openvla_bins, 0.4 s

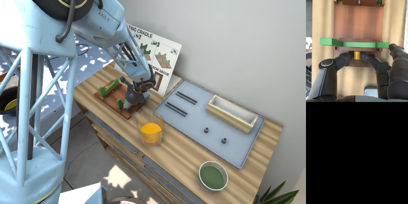R -113 6 920, -28 38 88, 63 -62 47, 12, tips 0 -19 175, 30 95 176, 0 17 178, -30 95 176. Base. Camera 756, -4 -63 -78

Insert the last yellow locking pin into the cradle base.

129 128 128 128 128 128 1 128 128 128 128 128 128 128 128 128 128 128 128 128 128 128
